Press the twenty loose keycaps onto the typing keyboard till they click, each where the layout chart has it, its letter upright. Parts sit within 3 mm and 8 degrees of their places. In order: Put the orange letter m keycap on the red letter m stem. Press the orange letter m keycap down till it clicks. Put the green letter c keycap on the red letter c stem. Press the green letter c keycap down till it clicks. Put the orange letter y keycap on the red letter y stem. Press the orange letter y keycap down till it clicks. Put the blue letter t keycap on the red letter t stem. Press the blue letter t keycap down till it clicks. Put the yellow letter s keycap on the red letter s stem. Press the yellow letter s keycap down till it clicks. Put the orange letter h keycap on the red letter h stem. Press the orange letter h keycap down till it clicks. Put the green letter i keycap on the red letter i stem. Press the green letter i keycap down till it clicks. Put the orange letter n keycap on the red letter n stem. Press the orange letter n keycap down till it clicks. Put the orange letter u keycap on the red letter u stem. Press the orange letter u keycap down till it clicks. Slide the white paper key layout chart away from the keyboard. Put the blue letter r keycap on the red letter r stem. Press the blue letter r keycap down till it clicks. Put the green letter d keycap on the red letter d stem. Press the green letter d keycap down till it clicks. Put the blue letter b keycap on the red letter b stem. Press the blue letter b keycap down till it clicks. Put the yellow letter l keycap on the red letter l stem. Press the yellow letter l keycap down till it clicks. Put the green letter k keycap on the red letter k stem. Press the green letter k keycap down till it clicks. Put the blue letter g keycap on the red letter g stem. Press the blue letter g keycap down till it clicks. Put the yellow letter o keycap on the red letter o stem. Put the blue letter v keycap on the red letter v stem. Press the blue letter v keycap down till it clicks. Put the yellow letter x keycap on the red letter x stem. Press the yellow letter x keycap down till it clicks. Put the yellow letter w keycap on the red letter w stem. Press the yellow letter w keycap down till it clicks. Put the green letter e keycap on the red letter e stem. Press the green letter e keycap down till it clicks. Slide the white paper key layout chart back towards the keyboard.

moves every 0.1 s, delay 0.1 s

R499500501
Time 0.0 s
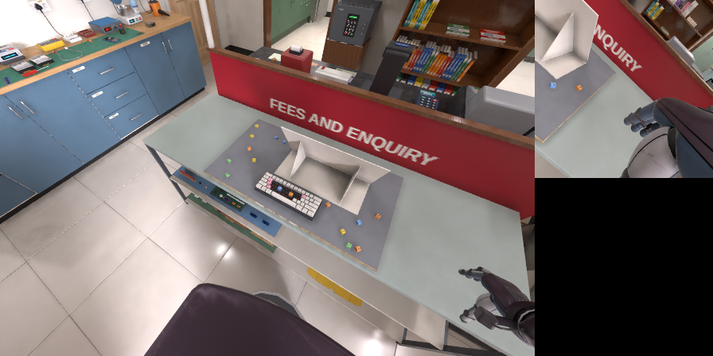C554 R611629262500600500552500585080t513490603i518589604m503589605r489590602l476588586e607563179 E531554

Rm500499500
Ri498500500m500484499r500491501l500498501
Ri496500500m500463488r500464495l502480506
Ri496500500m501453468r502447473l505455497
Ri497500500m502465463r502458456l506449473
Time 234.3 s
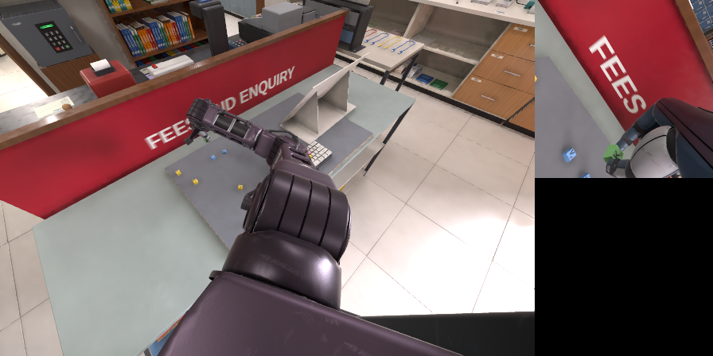C554 R451632389518597519428500570004t513528605i513552606m506537554r492535549l482534544e522599335 E428554

R551510499500513500500e540495493
R552511500500515499500e537496490
R557512500500519499500e537495488
R562513500500524499500e535495486
R565513500500528500500e534490487
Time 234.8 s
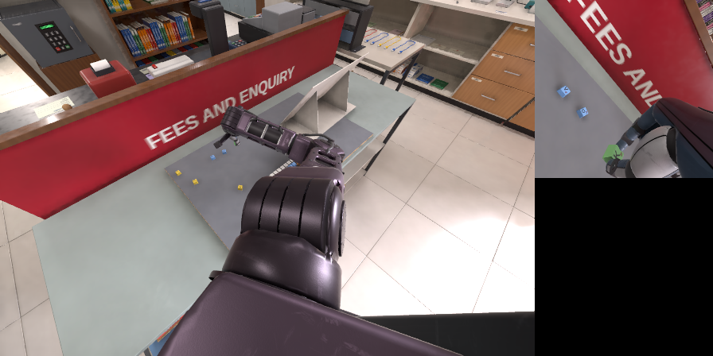C554 R480638388522597513451500587004t513528605i513552606m506537554r492535549l482534544e543597328 E428554

R565513500500530500500e531482492
R562513500500531499500e525478497
R558512501500532499500e517486496
R553511501500532499500e511492496
R548510500500531499500e507492499
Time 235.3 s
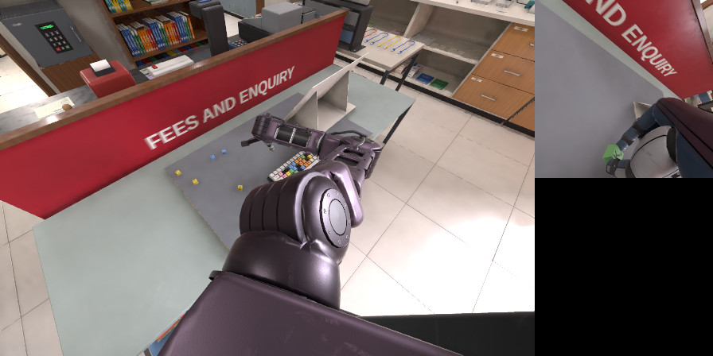C554 R513645388525597499505500600004t513528605i513552606m506537554r492535549l482534544e555589325 E428554

R548510500500532499500e505482507
R548510501500534499500e501475513
R547512500500534499500e497479513
R542513499500531500500e495489509
R530512498500522500500e495498505
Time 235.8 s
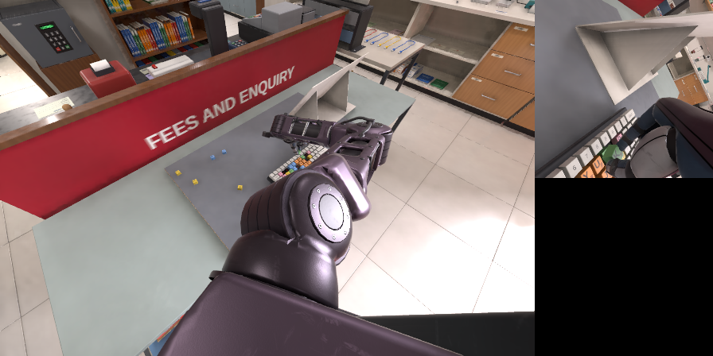C554 R539651388520597484561500579004t513528605i513552606m506537554r492535549l482534544e556580329 E428554

R517510498500513499500
R507506498
hold
hold
hold
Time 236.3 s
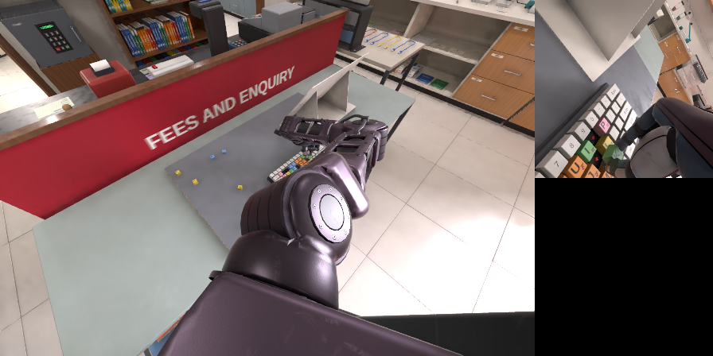C554 R546655388517597481574500568004t513528605i513552606m506537554r492535549l482534544e555581329 E428554

hold
Rt500509497i502490497
hold
R498500499
hold
hold
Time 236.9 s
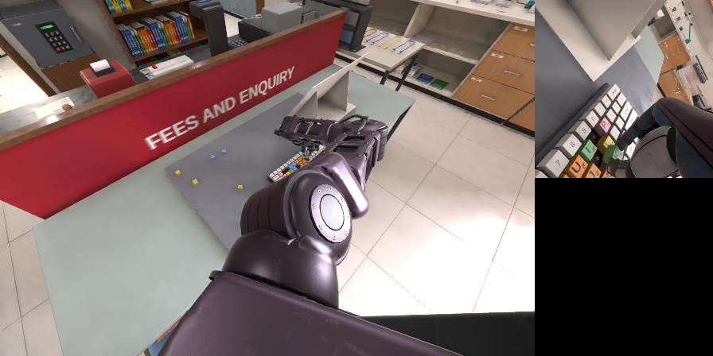C554 R545655388518597481573500568004t512528604i514551606m506537554r492535549l482534544e555581329 E428554

hold
R498504499500502500500
R497509499500503500500e492501506
R497507500e493499506
R499501500500501500500
hold
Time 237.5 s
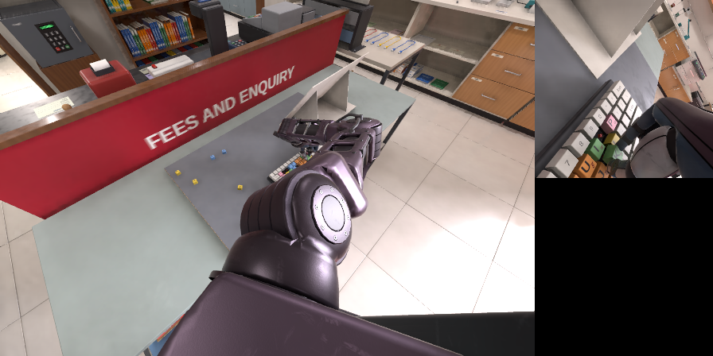C554 R545658388517597480575500566004t512528604i513551606m506537554r492535549l482534544e553581331 E428554

hold
R499499499t501504499i500495499
Rt500501500i499500500e498495503
R499498499t500498500i500502500
R499497499t500496500i500504500e499493503
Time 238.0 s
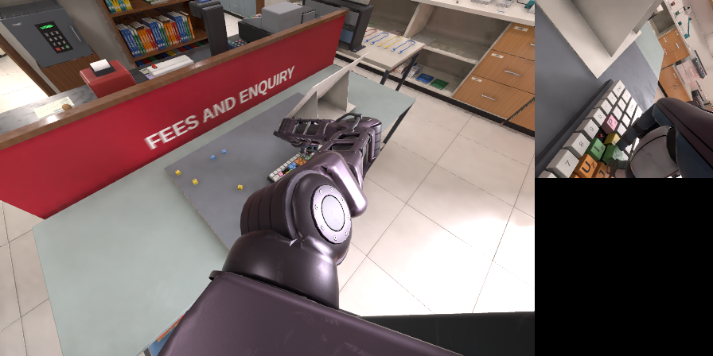C554 R545658388517597480576500566005t512527605i513553606m506537554r492535549l482534544e553580331 E428554

R497495498499501502500t500493499i500507499m500500502r500500502l500500501e500494503
R495493496497501504500t501494500i500505499m500499504r500499504l500499503
R492493494494502506500t501497500m500500503r500500503
R491494493493503507500m500500505r499500503l500500503
R494496495496502505500i499499500m500500505l500500502
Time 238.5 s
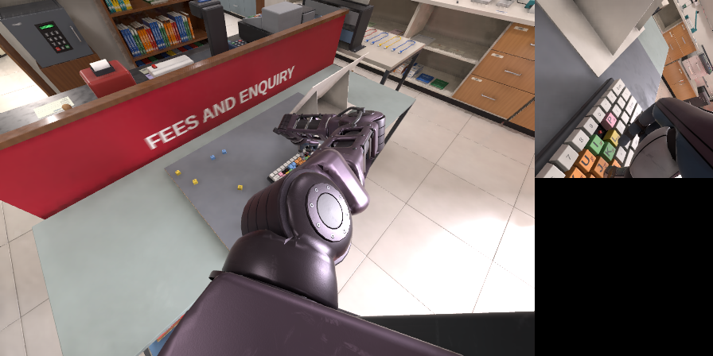C554 R542655386509596474577510563015t512520604i513559605m506537557r492535552l482533547e554578332 E428554

Rr500500502
Ri500499500l500500501
Rl500500501
R499501500r500499501
R499507500
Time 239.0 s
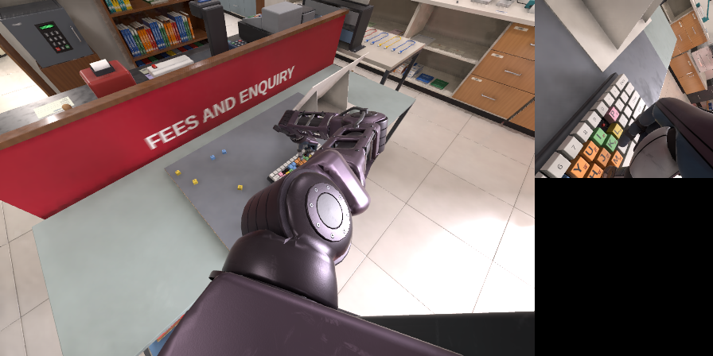C554 R541655385506596472577513562014t512521604i513558605m506536562r492534554l482533549e554578331 E428554

R499512500r500499501
R500508499
hold
hold
R498498499l501499501
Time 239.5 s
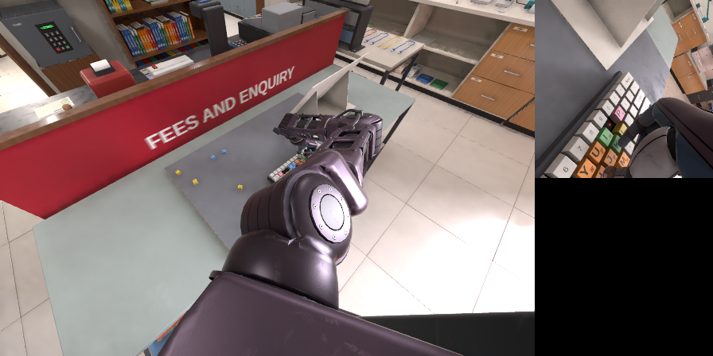C554 R541658386507596472577513562014t512521604i513557605m506536562r492533555l482533549e553579332 E428554

R495492500500497500500i500501501
R482485502501488501500
R466481505502479502500
R452486507504472502500e492489509
R443493509505468503500
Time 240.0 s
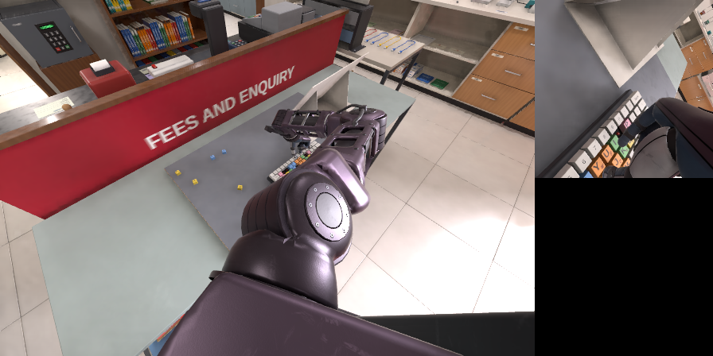C554 R529651388512597478556512582014t512521604i513558606m506536562r492533556l482532550e552575333 E428554

R439498511504467504500e482502511
R438499512504469504500
R440499511504473505500
R444499510503477505500
R451499509503481505500
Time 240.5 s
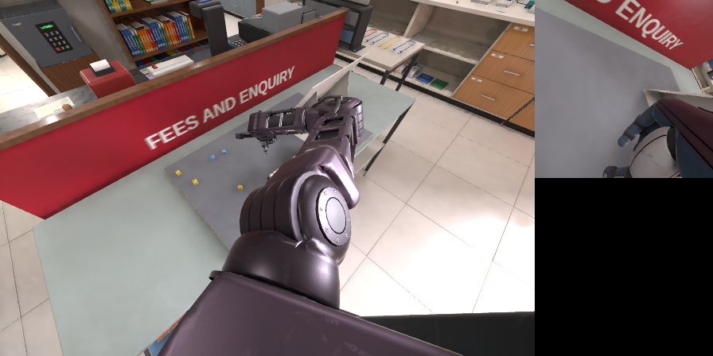C554 R497651394513599492505508600014t513521604i513558606m506536562r492533556l482532550e540574341 E428554

R461499508502486505500
R467500507501490504500
R469500506501491504500
R468502506502492504500
R467503506502492503500
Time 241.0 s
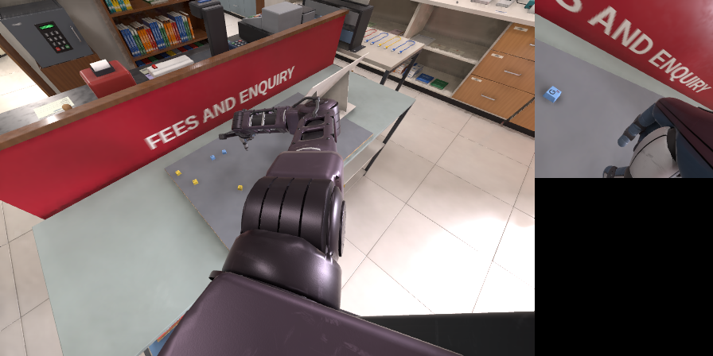C554 R478652399507600497484504599014t513521604i513558606m506536562r492533556l482532550e531580342 E428554

R463505507501492504500
R462507507501493504500
R461511507501494504500
R464513506502496504500
R475513504501497503500
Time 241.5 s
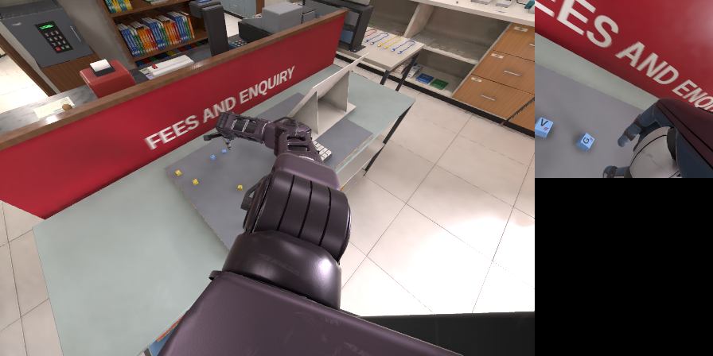C554 R458656403501600499472502596014t513521604i513558606m506537562r492533556l482532550e514593339 E428554

R488511501
R497507500501500501500
R500502499
hold
hold
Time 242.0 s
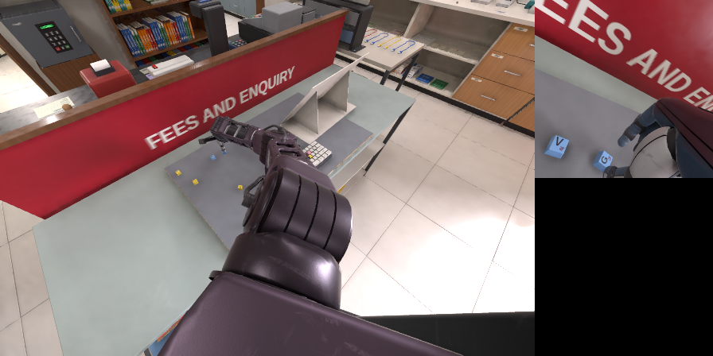C554 R455660404500600500471500596014t513521604i513558606m506537562r492533556l482532550e510596338 E428554

hold
hold
R501499499
hold
R501499499
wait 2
R500507500
R499515501500499500500
R498516501
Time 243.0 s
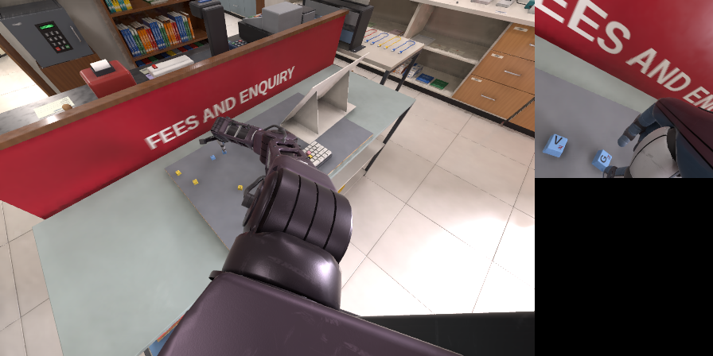C554 R455662404500600499471500596014t513521604i513558606m506537562r492533556l482532550e508597337 E428554

R499512501501499499500
R500507500
hold
hold
hold
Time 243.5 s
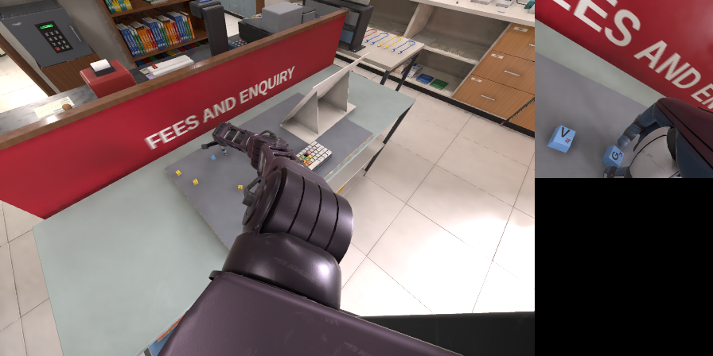C554 R455667405500600500470500595014t513521604i513558606m506536562r492533556l482532550e504598336 E428554

Rt500505500i500493499
hold
Rt500505500i500493500
Rt500504500i501495500
Rt500504500i501495500
Rt500503499i500496499l500500499
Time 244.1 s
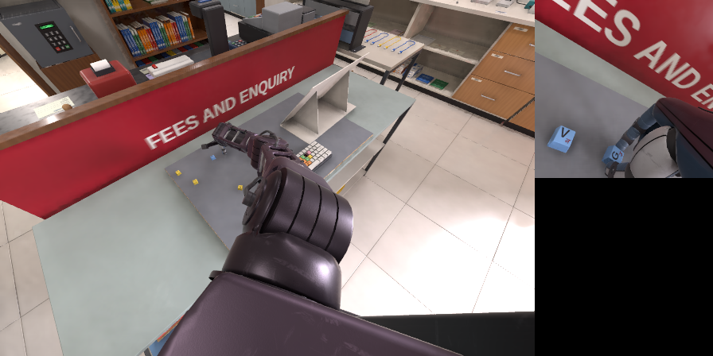C554 R455667405500600500470500595005t513526605i513551606m506537562r492533556l482532550e504598336 E428554

Rt501507498i501492497m500500498r500500498l500500498
Rm500500497
R500496499t501509498i502491498r500500497l501500498
R501490498i501492498m500500497l501500498
R505482498500502500500r500500498
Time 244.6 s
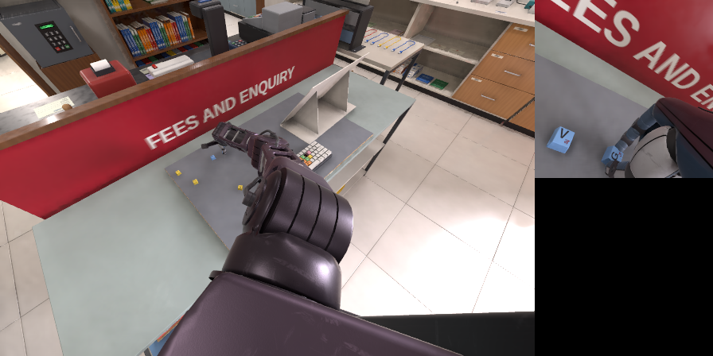C554 R455665405500600500470500595004t513526605i514550606m506537559r492533553l483533548e506598336 E428554

R513474498500505500500m500500497r500500498l500500498
R522473496500507500500
R532478494500510500500m500500498r500500498
R538484493499513500500e536478507
R538489493499514501500m500501498r500501499l500501499e532476506
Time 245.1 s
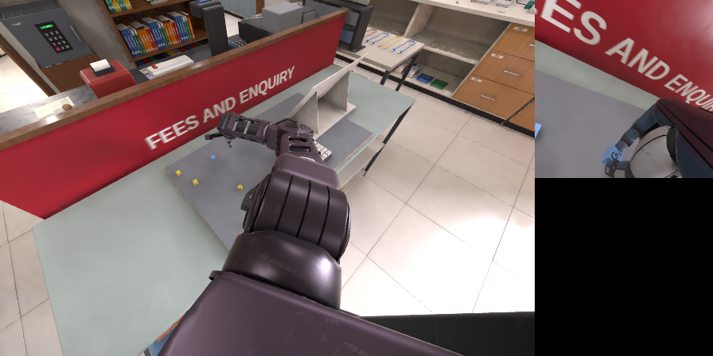C554 R468653403500600500485500599004t513526605i513550606m506537555r492533550l483533546e524589340 E428554

R536494493500513501500
R534496492500512501500
R532497491499512500500r499501499l500501499
R530498491499512500500
R532499490500512501500
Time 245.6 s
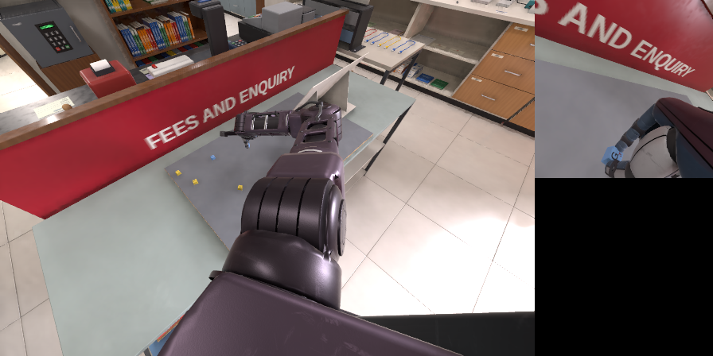C554 R486651399498600500508500600005t513526605i513550606m506538554r491535549l482534544e536578341 E428554

R534499489500513501500
R541500487500516500500
R550500485500520499500
R557499482500523499500
R559500478499524498500e532506475
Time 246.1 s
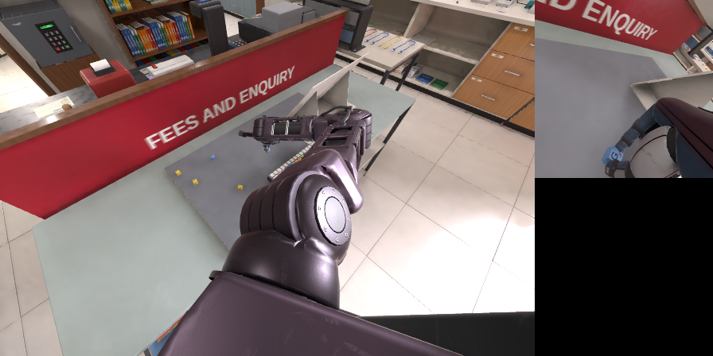C554 R510651392497600501540500591005t513526605i513550606m506538554r491535549l482534544e552580332 E428554

R557502473499525498500e528505475
R552503469499526498500e526507473
R539506471499521499500e519507478
R523511479499514499500
R510511489499507499500
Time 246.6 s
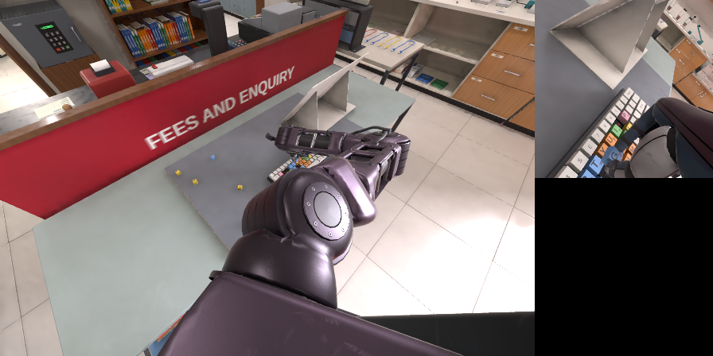C554 R534653379499600500572500569005t513526605i513550606m506538554r491535549l482534544e564583320 E428554

R502506496
hold
hold
R499499499
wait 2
R498500500
hold
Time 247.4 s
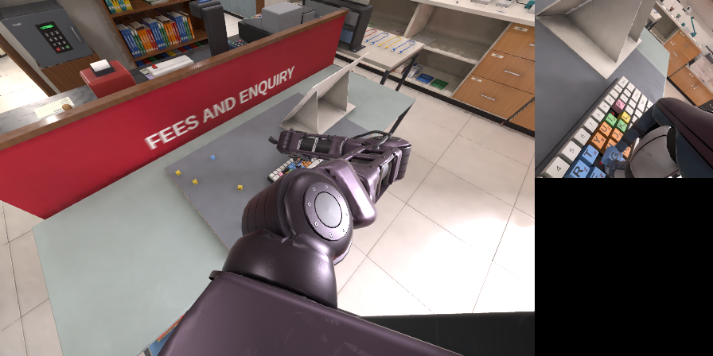C554 R535655378500600500574501568005t513526605i513550606m506538554r491535549l482534544e564584319 E428554

hold
hold
R499505499
R500509498
R500507499
hold
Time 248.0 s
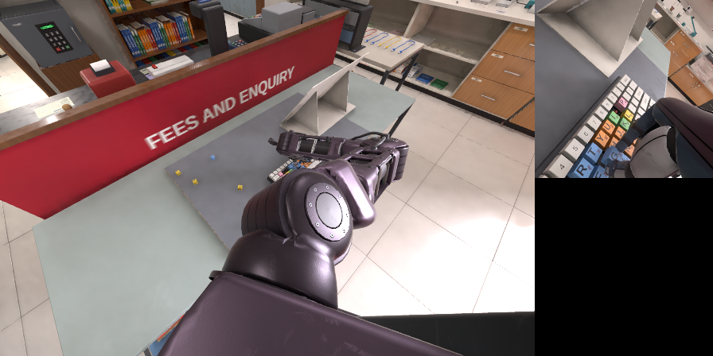C554 R535658378500600500574500568005t513526605i513550606m506538554r491535549l482534544e563585319 E428554

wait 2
R499499499t500504499i501496499
R499498499t500501500i500499500
Rt500498500i500502500
R499498499t500496500i499504500
R497496498499500502500t500493499i499509499m500500502r500500502l500500501
